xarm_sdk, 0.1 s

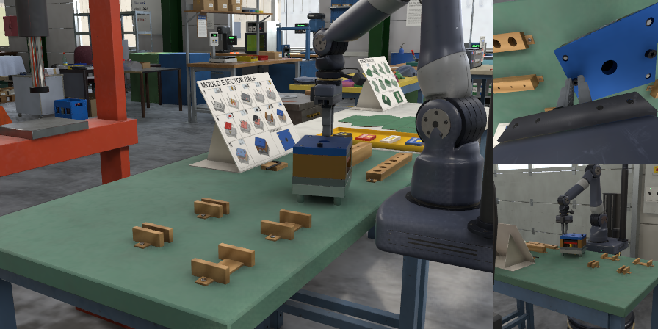R 381 -99 1005, 0 1 -100, -18 98 1, 12. Base. Camera -176 1190 1252, 52 -82 -23, -85 -53 -1
arm.set_servo_cartesian([381.5, -98.6, 1005.2, 179.6, 0.2, -169.8])
arm.set_gripper_position(89)
base.move(0.0, 0.0, 0.0)

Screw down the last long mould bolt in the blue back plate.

arm.set_servo_cartesian([381.1, -98.6, 1006.9, 179.9, -0.2, -185.3])
arm.set_gripper_position(205)
